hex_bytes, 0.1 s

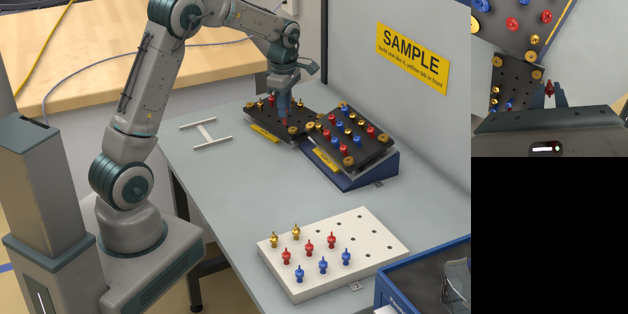R 70 850 1495, -1 100 0, -49 -1 -87, 17. Base. Camera 1782, -4 55 83, 100 7 0

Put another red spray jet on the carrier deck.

6FE708823800800800FEF800800800
